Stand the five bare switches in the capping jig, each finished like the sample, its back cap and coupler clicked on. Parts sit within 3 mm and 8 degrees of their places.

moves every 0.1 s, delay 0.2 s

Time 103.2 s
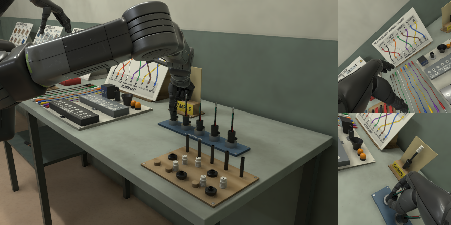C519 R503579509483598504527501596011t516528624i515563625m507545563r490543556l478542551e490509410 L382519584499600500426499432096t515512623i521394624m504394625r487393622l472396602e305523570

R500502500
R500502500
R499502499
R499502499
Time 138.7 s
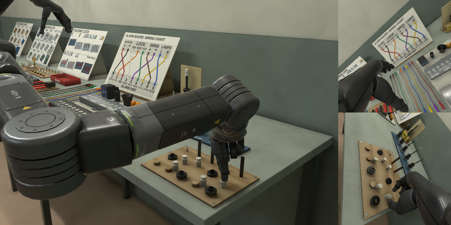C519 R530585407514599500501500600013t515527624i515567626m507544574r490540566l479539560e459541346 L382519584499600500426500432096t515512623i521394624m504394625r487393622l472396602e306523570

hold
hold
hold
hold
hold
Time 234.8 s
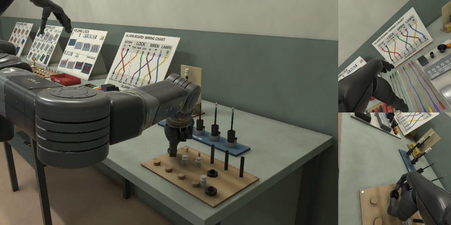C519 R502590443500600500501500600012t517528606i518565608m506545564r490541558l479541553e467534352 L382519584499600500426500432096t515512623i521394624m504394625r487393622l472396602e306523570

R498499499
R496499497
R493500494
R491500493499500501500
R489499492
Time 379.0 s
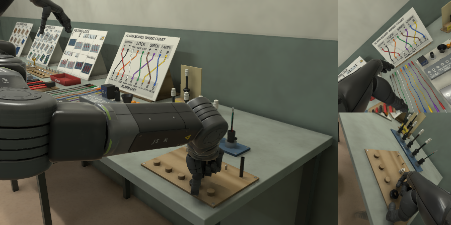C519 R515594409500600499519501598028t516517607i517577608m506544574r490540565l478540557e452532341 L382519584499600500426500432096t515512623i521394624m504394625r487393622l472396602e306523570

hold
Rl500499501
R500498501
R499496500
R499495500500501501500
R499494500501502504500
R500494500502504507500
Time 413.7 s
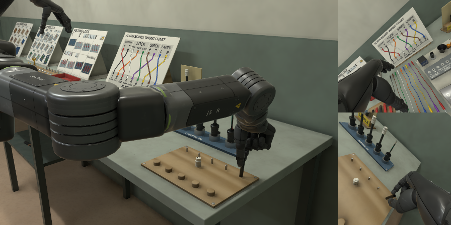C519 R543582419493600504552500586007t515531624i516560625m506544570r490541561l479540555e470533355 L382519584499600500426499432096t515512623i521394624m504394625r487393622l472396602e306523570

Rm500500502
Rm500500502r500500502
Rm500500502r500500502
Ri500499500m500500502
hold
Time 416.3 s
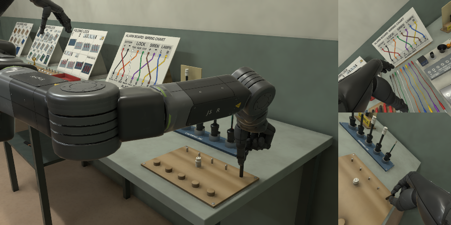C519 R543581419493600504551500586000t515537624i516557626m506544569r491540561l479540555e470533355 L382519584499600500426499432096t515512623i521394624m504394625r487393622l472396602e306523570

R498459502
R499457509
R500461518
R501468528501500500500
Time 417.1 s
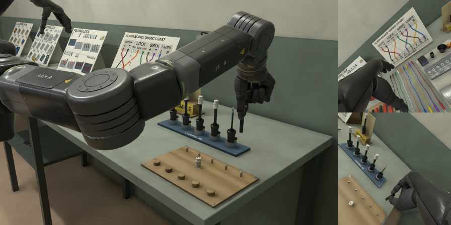C519 R544555431494600506551498586000t515537624i516556626m506544567r490541560l479540554e476532362 L382519584499600500426499432096t515512623i521394624m504394625r487393622l472396602e306523570

R501477539
R502483542501500499500e515491528
R502491542
R501500537
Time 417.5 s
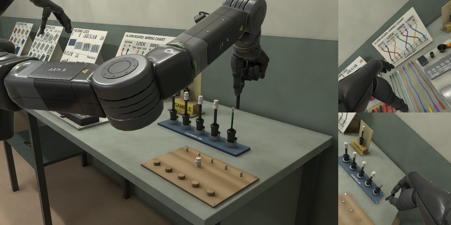C519 R544546447494600507551496586000t515537624i516556626m506544567r490541560l479540554e483528373 L382519584499600500426499432096t515512623i521394624m504394625r487393622l472396602e305522570

R500507528
R499512514
R499512504
R499508499
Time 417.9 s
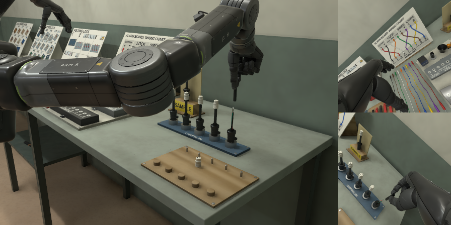C519 R545547462495600507551496586000t515537624i516556626m506544567r490541560l479540554e488526382 L382519584499600500426499432096t515512623i521394624m504394625r487393622l472396602e306523570

hold
hold
hold
R499499499
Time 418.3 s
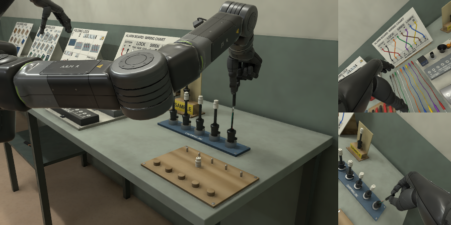C519 R545550462495600508551496586000t515537624i516556626m506544567r490541560l479540554e488527382 L382519584499600500426499432096t515512623i521394624m504394625r487393622l472396602e306523570

R499500499500500501500
hold
R499499499
hold
hold
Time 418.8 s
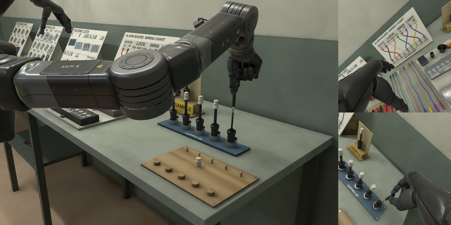C519 R545551462494600508551497586000t515537624i516556626m506544567r490541560l479540554e488528382 L382519584499600500426499432096t515512623i521394624m504394625r487393622l472396602e306523570

R499499499
R499499498
R499501499
R499502499
R498503500
R498503500t502505498m500500499r500501499
R498503500
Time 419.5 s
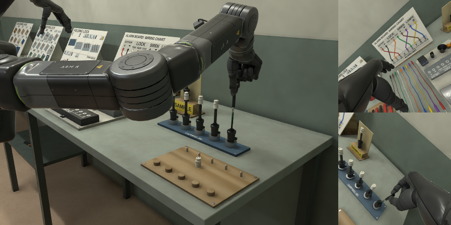C519 R545551461494600508551497586000t515537624i516556626m506544567r490541560l479540554e487528382 L382519584499600500426499432096t515512623i521394624m504394625r487393622l472396602e306523570

R499503500
R499502500
R499502500
hold
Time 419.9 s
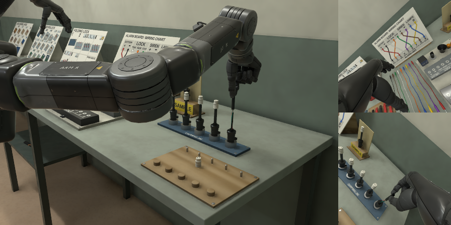C519 R545553462494600508552497586000t516537624i516556626m506544566r490542559l479540554e487529381 L382519584499600500426499432096t515512623i521394624m504394625r487393622l472396602e306523570

R499500499
hold
hold
hold
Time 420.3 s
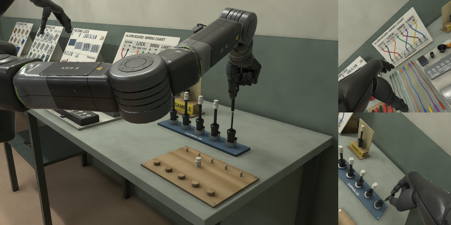C519 R545554462494600508552497586000t516537624i516556626m506544566r490542559l479540554e487529381 L382519584499600500426499432096t515512623i521394624m504394625r487393622l472396602e306523570

R499503500
R499507500
R499510499
R500509498
R499509498
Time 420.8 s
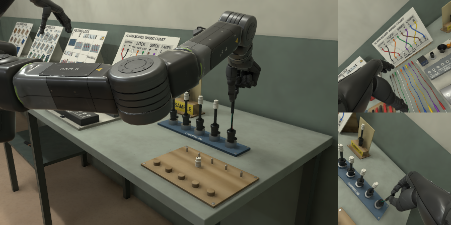C519 R545556462494600508551497586000t516537624i516556626m506544566r490542559l479540554e487529381 L382519584499600500426499432096t515512623i521394624m504394625r487393622l472396602e306523570

R499509499
R499509500
R499509500
R499508499
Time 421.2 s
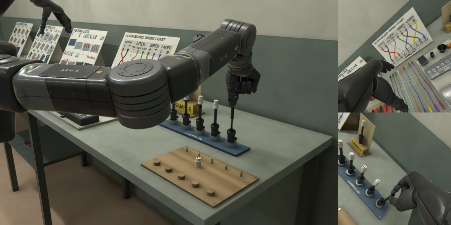C519 R545560461494600508551497586000t516537624i516556626m506544566r490542559l479540554e487531380 L382519584499600500426499432096t515512623i521394624m504394625r487393622l472396602e306523570

R499508499
R499508499
R499508500
R500506500
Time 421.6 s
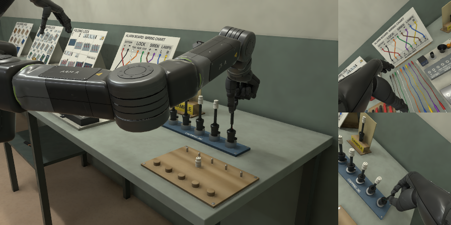C519 R545564461494600508551497586000t516537624i516556626m506544566r490542559l479540554e486532379 L382519584499600500426499432096t515512623i521394624m504394625r487393622l472396602e306523570

R500503500
R499502500
R499502500
R499503500
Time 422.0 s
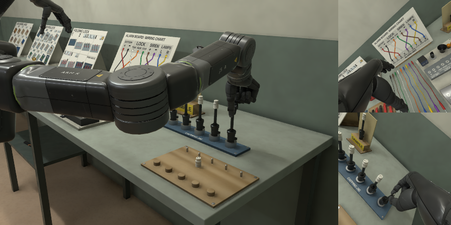C519 R545567461494600508552497586000t516537624i516556626m506544566r490542559l479540554e486533379 L382519584499600500426499432096t515512623i521394624m504394625r487393622l472396602e306523570

R499503499
R499502500
R499502500
R499501500
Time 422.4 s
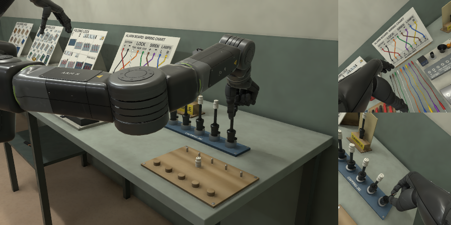C519 R545569461494600508552497586000t516537624i516556626m506544566r490542559l479540554e486533379 L382519584499600500426499432096t515512623i521394624m504394625r487393622l472396602e306523570

hold
hold
Rt500503499
Rt500501500i500499500
Rt500499500i500501500
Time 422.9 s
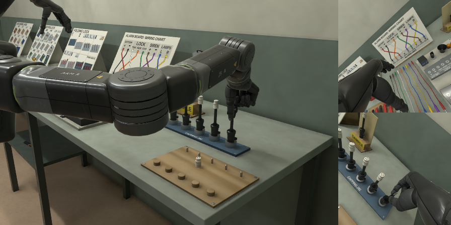C519 R545569461494600508551497586000t516537624i516556625m506544566r490542559l479540554e486534379 L382519584499600500426499432096t515512623i521394624m504394625r487393622l472396602e306523570

Rt500499500i500502500
Rt501498500i500502500
Rt501498500i500503500
Rt500494500i499507500m500500501r500500501l500500501
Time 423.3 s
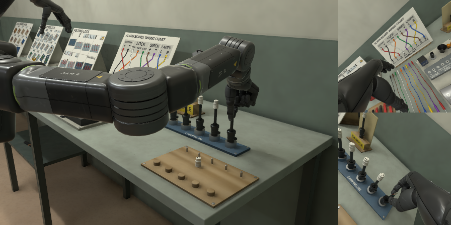C519 R545569461494600508551497586000t515535624i516558626m506544566r490542559l479540554e486534379 L382519584499600500426499432096t515512623i521394624m504394625r487393622l472396602e306523570

Rt499493500i499508500m500499503r500500502l500500502
Rm500498504r500501503l500500503
Rm500499504r500501503l500500503
Rr500500502
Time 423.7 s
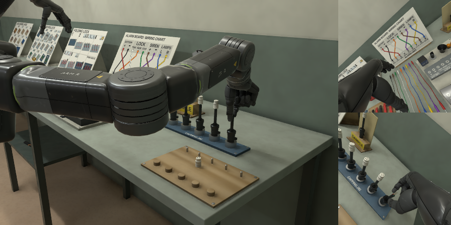C519 R545569461494600508552497586010t515529624i516565626m506543568r490542561l478540555e486534379 L382519584499600500426499432096t515512623i521394624m504394625r487393622l472396602e306523570

Rm500500502r500500502l500500502
Rm500500502r500499501
Rm500501502r500499501
Rr500499501l501499501
Rm500501501
Rm500501501r500499501
R499497500r500499501
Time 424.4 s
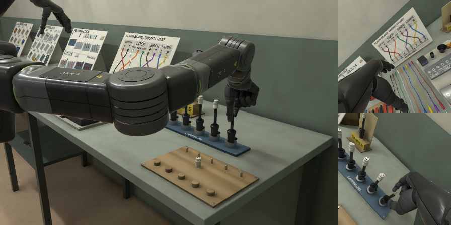C519 R545569461494600508551497586013t515527624i515567626m507543574r490541565l479539559e486534379 L382519584499600500426499432096t515512623i521394624m504394625r487393622l472396602e306523570

R499494500
R499491499r500500501
R499491499
R499494499
hold
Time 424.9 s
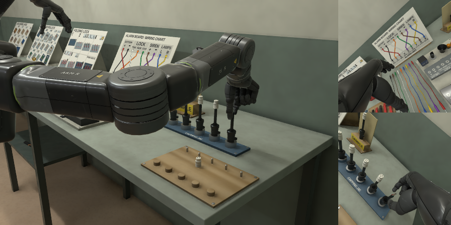C519 R545567461494600508551496586013t515527624i515567626m507544574r490540566l479539559e486533379 L382519584499600500426499432096t515512623i521394624m504394625r487393622l472396602e306523570

hold
R499490500e500494501
R498481498
R491476492500500499500
R483481483498500498500
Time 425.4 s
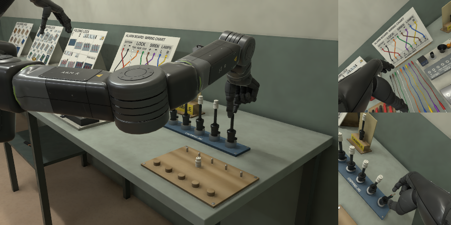C519 R545566461494600507551497586013t515527624i515567626m507544574r490540566l479539559e486532379 L382519584499600500426499432096t515512623i521394624m504394625r487393622l472396602e306523570

R477488476497500496500
R473496471496500496500
R472507470496500495500
R472515472496500495500
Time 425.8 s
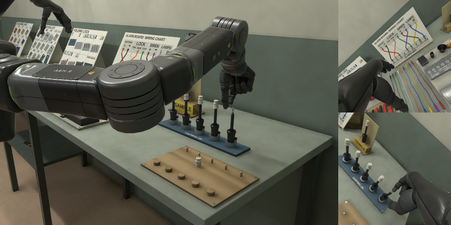C519 R539558456497600505551497586013t515527624i515567626m507544574r490540566l479539559e483530373 L382519584499600500426499432096t515512623i521394624m504394625r487393622l472396602e306523570

R472519473495500495500
R473519473495500495500
R474518473495500495500
R475520474496500495500
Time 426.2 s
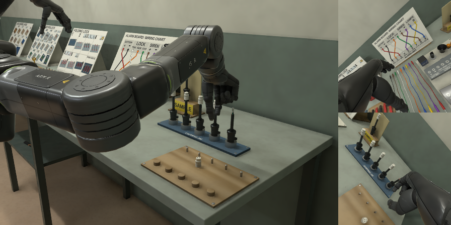C519 R528563444505600499552498586013t515527624i515567626m507544574r490540566l479539559e474532359 L382519584499600500426499432096t515512623i521394624m504394625r487393622l472396602e306523570

R482528482497500496500
R490536490
R496536496
R498532498
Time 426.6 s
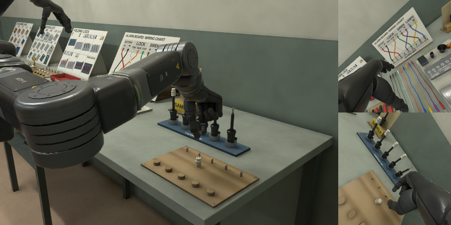C519 R519573434512599493552499586013t515527624i515567626m507544574r490540566l479539559e463532349 L382519584499600500426500432096t515512623i521394624m504394625r487393622l472396602e306523570

R499523499
R499515500
R500507500
hold
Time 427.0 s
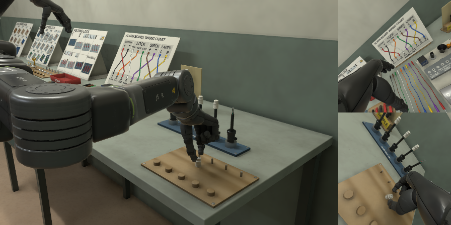C519 R518586432512599493552500586013t515527624i515567626m507544574r490540566l479539559e462532347 L382519584499600500426499432096t515512623i521394624m504394625r487393622l472396602e306523570

hold
hold
R500499500
hold
hold
R500499500
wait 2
Rt500504501i500494500
hold
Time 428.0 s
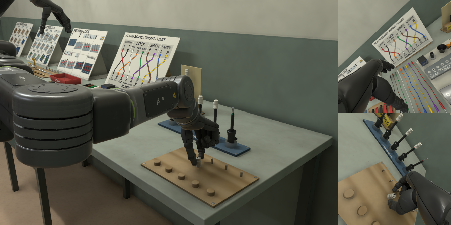C519 R518588432512599493552500586013t515527624i515567626m507544574r490540566l479539559e462532348 L382519584499600500426500432096t515512623i521394624m504394625r487393622l472396602e306523570

Rt500504500i500494500
Rt500506500i501494500
Rt500506500i501494500
Rt500503500i501493500
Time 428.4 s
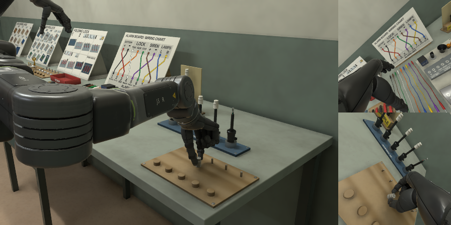C519 R518588432512599493552500586006t515531625i516561626m507544574r490540566l479539559e462532348 L382519584499600500426500432096t515512623i521394624m504394625r487393622l472396602e306523570

Rt500504498i500495498
Rt500508497i501491496m500500497r500500497l500500498
Rt501512496i502490495
Rm500500497r500500497l501500497
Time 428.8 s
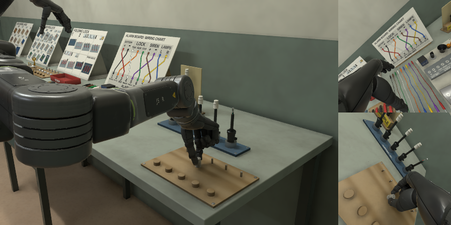C519 R518588433512599493552500586003t515532625i516557626m507544574r490540566l479539559e462532348 L382519584499600500426500432096t515512623i521394624m504394625r487393622l472396602e306523570

Rt501512497m500500497r500500497
R500498500i501490497m500500497r500500497l501501498
R500490500m500500497r500500497l500500498
R500481500
